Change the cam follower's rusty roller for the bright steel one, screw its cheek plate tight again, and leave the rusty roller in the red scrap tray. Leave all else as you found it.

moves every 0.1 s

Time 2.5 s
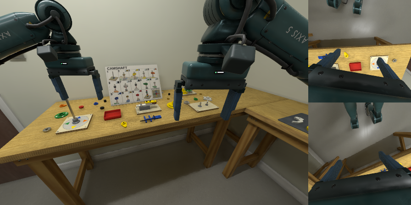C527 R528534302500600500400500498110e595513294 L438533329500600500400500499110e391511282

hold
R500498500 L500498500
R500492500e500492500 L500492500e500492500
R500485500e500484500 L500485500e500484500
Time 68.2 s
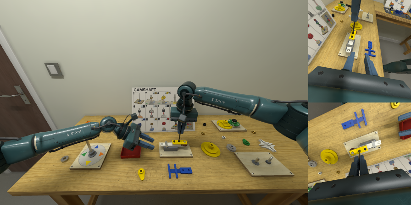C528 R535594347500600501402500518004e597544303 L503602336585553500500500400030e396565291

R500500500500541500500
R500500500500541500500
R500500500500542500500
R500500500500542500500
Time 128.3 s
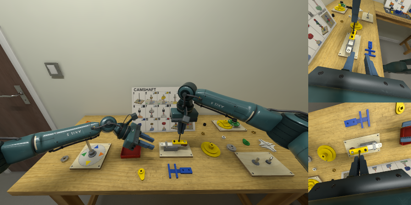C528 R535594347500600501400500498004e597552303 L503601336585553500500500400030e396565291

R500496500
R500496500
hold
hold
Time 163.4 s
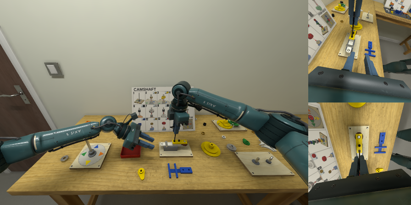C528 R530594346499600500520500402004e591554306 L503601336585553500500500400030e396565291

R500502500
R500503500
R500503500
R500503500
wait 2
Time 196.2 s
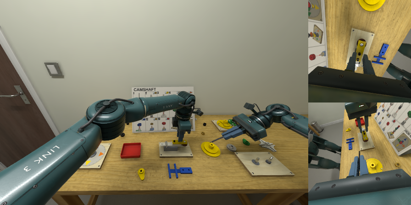C528 R582592338418558499499500600004e631562263 L536605347500600499501499400020e474543306

L501513501
L501508499
L500502500
hold
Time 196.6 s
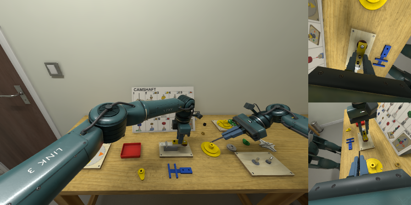C528 R582592338418558499499500600004e631562263 L536608347500600499501499400020e474545306

L500500500
hold
hold
L499500499500500500495
L499501499
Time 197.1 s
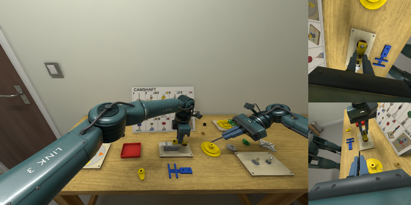C528 R582592338418558499499500600004e631562263 L536608347500600499501499400015e474545306

L500501500500500500496
hold
hold
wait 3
L500500500500500500496
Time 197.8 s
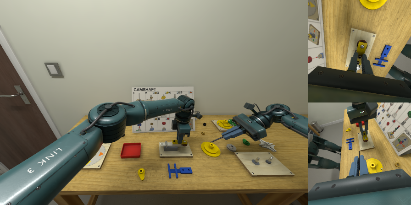C528 R582592338418558499499500600004e631562263 L536609347500600499501499400013e474545306

hold
L500500500500500500497
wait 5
L499499500
L499498500
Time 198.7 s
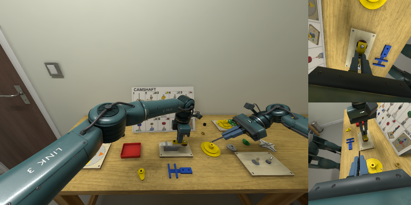C528 R582592338418557499499500600004e631562263 L536609347500600499501499400009e474545306

L499496500
L499495500
L499500500
hold
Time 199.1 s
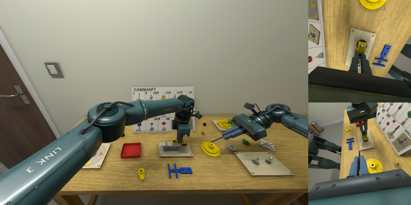C528 R582592338418558499499500600004e631562263 L536608347500600499501499400009e473545306

hold
hold
hold
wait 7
L500500500500497500500
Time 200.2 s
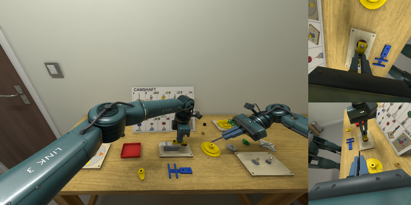C528 R582592338418557499499500600004e631562263 L536609347500600499501499400009e473545306

L500500500500489500500
L500500500500483500500
L500500500500480500500
L500500500500480500500
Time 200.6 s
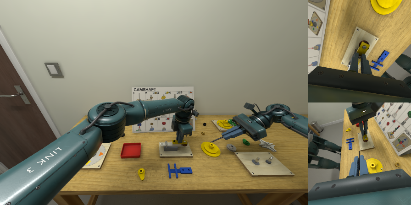C528 R582592338418558499499500600004e631562263 L536609347500600499527499404009e473545306

L500500500500480500500
L500500500500480500500
L500500500500480501500
L500500500500480501500
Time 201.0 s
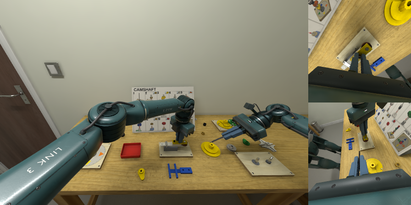C528 R582592338418558499499500600004e631562263 L536609347500600499555499417009e474545306

L500499500501480500500
L500499500501480500500
L499500500500480500500
L500501500500480500500
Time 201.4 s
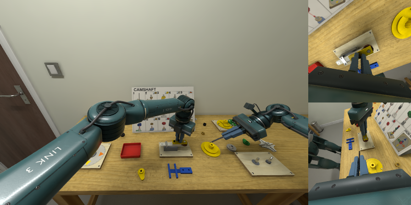C528 R582592338418557499499500600004e631562263 L536608347500600500578500437009e473544306

L500500500500481500500
L500500500500487500500
L500500500
hold
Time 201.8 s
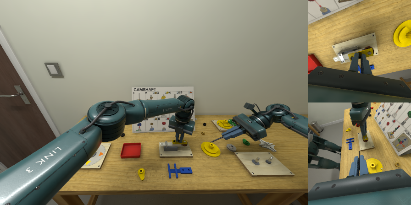C528 R582592338418558499499500600004e631562263 L536609347500600500587500451009e474544306

hold
L500500500500492500500
L500500500500471500500
L500500500500455500500
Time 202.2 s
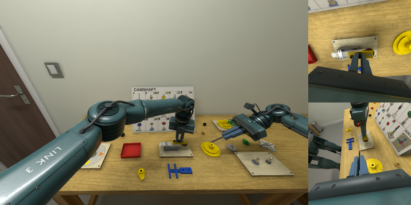C528 R582592338418558499499500600004e631562263 L536609347500600500597500477009e474544306

L500499500500449500500
L499499500500447500500
L499500500500448500500
L499500500500448500500
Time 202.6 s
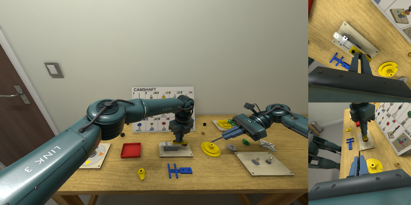C528 R582592338418558499499500600004e631562263 L535608347501600500584499554009e473543306

L500500500500447500500
L500500500500447500500
L500500499500448500500
L500500499500450500500
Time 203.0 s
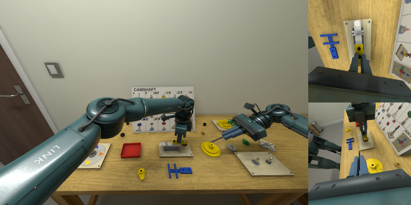C528 R582592338418558499499500600004e631562263 L536608346500600501520499598009e473542306

L500500500499466500500
L500500500499487500500
hold
hold
L500499500500500500500
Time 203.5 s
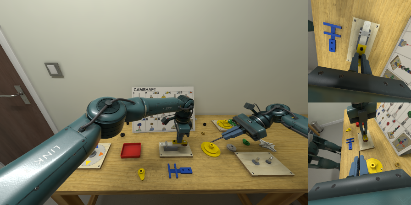C528 R582592338418558499499500600004e631562263 L536608346500600500500500600009e474541306

L501498500
hold
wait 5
L499499500
hold
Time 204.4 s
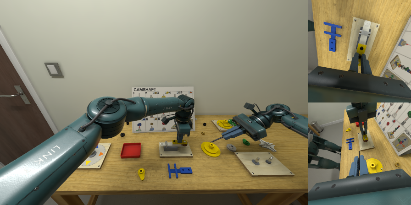C528 R582592338418558499499500600004e631562263 L536608346500600500499500600009e474541306

L500499500
L500499500
hold
hold
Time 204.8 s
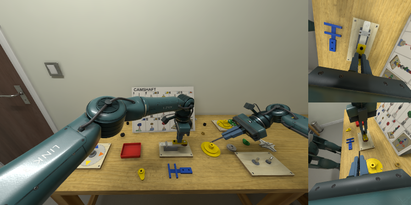C528 R582592338418558499499500600004e631562263 L536607347500600500499500600009e474541306

hold
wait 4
L500493500500501500500
L501487500500503500500
L501487500500506500500
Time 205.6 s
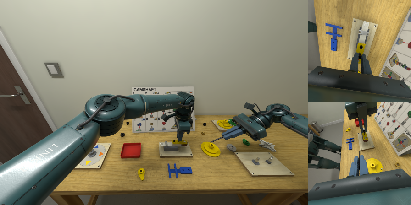C528 R582592338418558499499500600004e631562263 L536604347500600500503500600009e474539306

L500491499500509500500
L500493498500510500500
L500495498500511500500
L500497497500512500500
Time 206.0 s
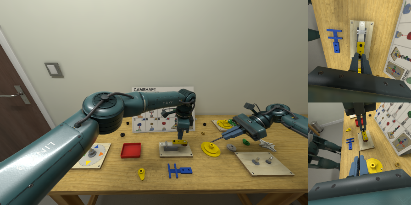C528 R582592338418558499499500600004e631562263 L536601346500600500519500598009e473538306

L500499497500512500500
L500500497500513500500
L500501496500513500500
L500500496500514500500
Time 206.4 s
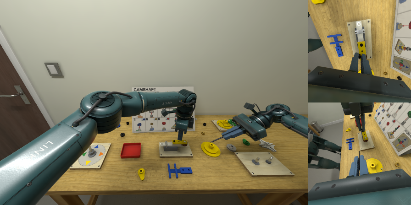C528 R582592338418558499499500600004e631562263 L536601344500600500538500592009e472537306

L501500496500514500500
L502500495500514500500
L502501493500515500500
L502501493500516500500
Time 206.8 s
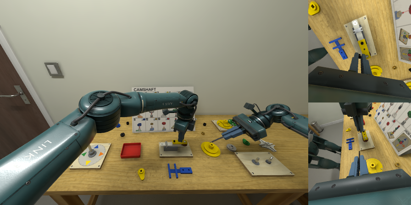C528 R582592338418558499499500600004e631562263 L536601342500600500558500581009e471537306

L503501492500516500500
L502500491500516500500
L501500491500516500500
L502500492500516500500
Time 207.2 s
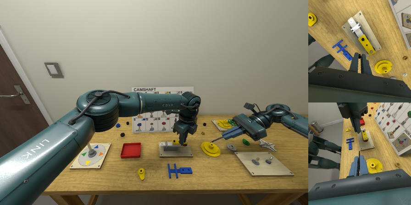C528 R582592338418558499499500600004e631562263 L537602338500600500577500564009e470537307

L503500492500517500500
L503500492500517500500
L503500492500517500500
L503501491500517500500
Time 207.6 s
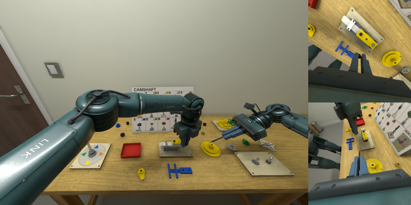C528 R582592338418558499499500600004e631562263 L539602334500600500591500542009e470537307

L503501491500517500500
L503500492500518500500
L503500492500518500500
L502501492500518500500
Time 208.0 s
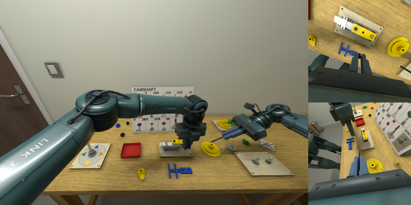C528 R582592338418558499499500600004e631562263 L540602331500600500599500515009e470537307

L501501493500518500500
L501501494500517500500
L502501494500517500500
L502501494499518500500
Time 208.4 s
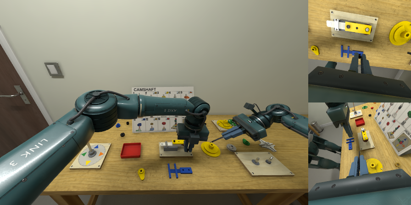C528 R582592338418558499499500600004e631562263 L540602328500600500599500488009e469537307

L502502494499518500500
L502502494500518500500
L502502494500518500500
L502503494500517500500
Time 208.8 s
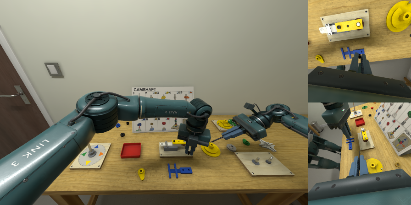C528 R582592338418558499499500600004e631562263 L541603326500600499592500461009e469538307

L502504494500517500500
L501504494500517500500
L501504495500517500500
L500505496500517500500
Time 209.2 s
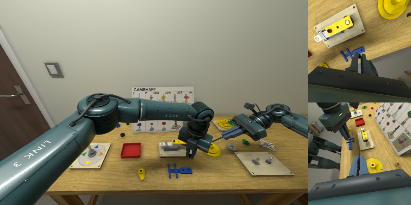C528 R582592338418558499499500600004e631562263 L542605323500600500579500438009e470539307

L500505496500516500500
L501505496500516500500
L501505496500516500500
L501506496500515500500
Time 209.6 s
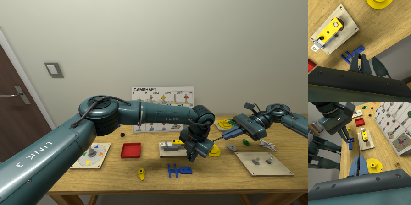C528 R582592338418558499499500600004e631562263 L542607321500600500561500421009e470541307

L500506497500515500500
L501506497500515500500
L501506497500514500500
L501506497500514499500
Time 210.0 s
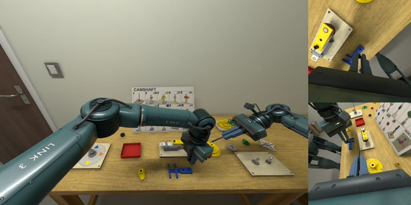C528 R582592338418558499499500600004e631562263 L543610320500600500542500409009e470542307

L501507498500514499500
L501506499500513500500
L501505499500512500500
L500506500500511500500
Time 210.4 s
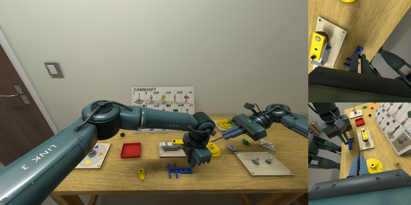C528 R582592338418558499499500600004e631562263 L543613319500600500523500403009e470544308

L500507500500511500500
L499509500500511500500
L498512500500510500500
L499512500500509500500
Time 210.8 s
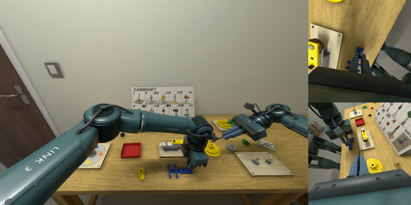C528 R582592338418558499499500600004e631562263 L542617320500600500507500400009e470547308

L500511500500508500500
L500506500500505500500
hold
L500500500
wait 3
L501501501
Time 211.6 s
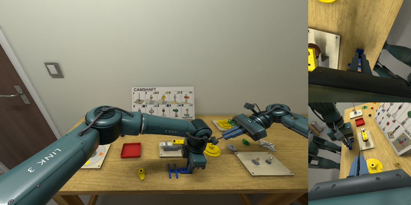C528 R582592338418558499499500600004e631562263 L543619320500600500501500400009e470548308

L501502501
L500503500
L500503500
L501503501
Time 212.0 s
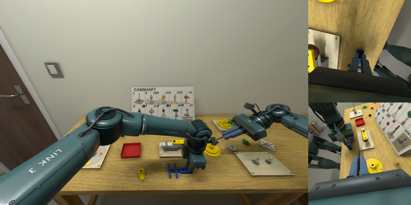C528 R582592338418558499499500600004e631562263 L543621320500600500501500400009e470549308

L501503501
L501504500
L500504500
L500503500
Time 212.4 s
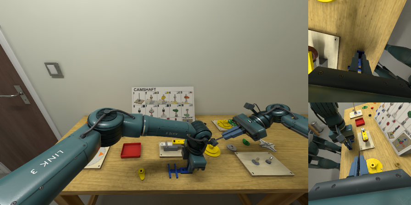C528 R582592338418558499499500600004e631562263 L543622320500600499501499400009e471550307

L500502500
L500503500
L500500500
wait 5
L500500501500500500511
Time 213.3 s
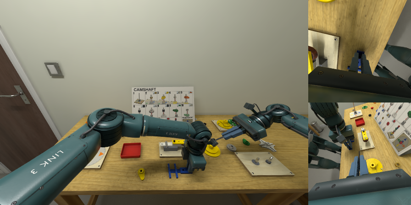C528 R582592338418558499499500600004e631562263 L543622320500600500501500400009e471550307

hold
hold
hold
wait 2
L500491499
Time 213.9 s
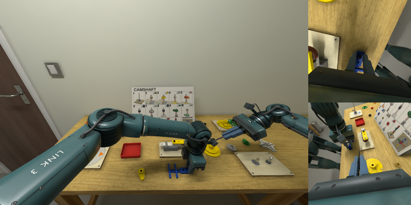C528 R582592338418558499499500600004e631562263 L543622320500600499501499400020e471550307

L499481498500501500500
L499478499500503500500
L499480501500505500500
L499483504500508500500
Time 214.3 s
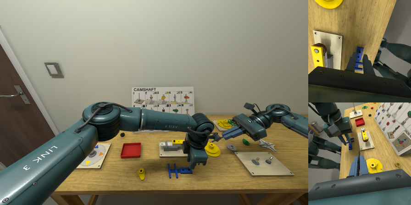C528 R582592338418557499499500600004e631562263 L543613320500600500495500400020e470546308

L498484506500511500500
L497485508500513501500
L497485510500514501500
L497488510500514500500
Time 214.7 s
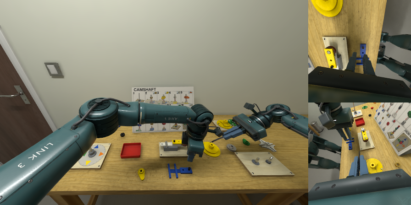C528 R582592338418558499499500600004e631562263 L542606324500600500475500403020e469542308

L496491511500515500500
L494493511500516500500
L494493510500516500500
L494494510500516500500
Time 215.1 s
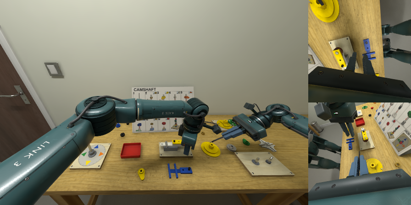C528 R582592338418558499499500600004e631562263 L539603329500600500452500412020e467541308

L494496510500516500500
L493496511500517500500
L492496511500517500500
L493497511500517500500
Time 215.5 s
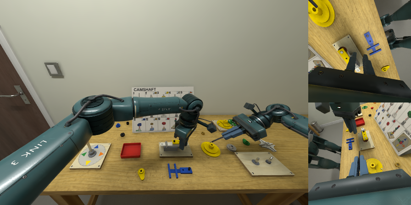C528 R582592338418558499499500600004e631562263 L536601333500600500431500428020e465541309

L494497511500517500500
L494497512500517500500
L494497512500516500500
L494499511500516500500
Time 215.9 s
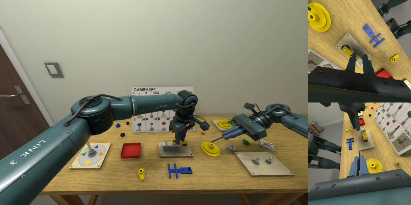C528 R582592338418558499499500600004e631562263 L534600338500600500415500448020e464541309

L495500510500516500500
L495500509500516500500
L496500508500515500500
L496501509500514500500
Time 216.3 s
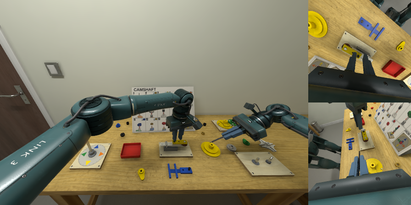C528 R582592338418558499499500600004e631562263 L532600342500600500405500470020e464542309

L496503509500514500500
L498505509500514500500
L499506508500513500500
L499507506500512500500
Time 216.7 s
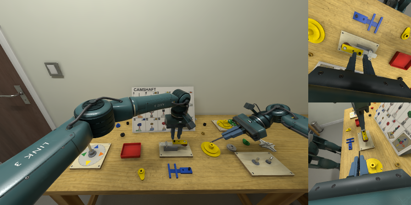C528 R582592338418558499499500600004e631562263 L531602346500600499400500490020e465544309

L498508505500510500500
L499510503501507500500
L501512501501504500500
L501509500500502501500
